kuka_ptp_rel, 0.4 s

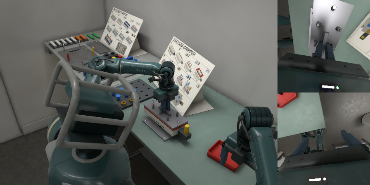R joints 125 58 -88 104 -63 115 -128, 376 -282 200, 0 0 -100, 0 -100 0, 110. L joints 120 38 -109 90 -67 91 -42, 490 194 98, 0 0 -100, 100 0 0, 12. Torso joints 255. Base. Camera -160 -534 821, 48 69 -54, 82 -57 -1

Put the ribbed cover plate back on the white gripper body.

R: PTP_REL {A1 -0.04, A2 -0.04, A3 -0.02, A4 -0.07, A5 -0.03, A6 -0.01, A7 -0.04}
L: PTP_REL {A1 -0.31, A2 -0.41, A3 0.01, A4 -1.04, A5 -0.08, A6 0.17, A7 -0.62}
L: GRIP(0.2)
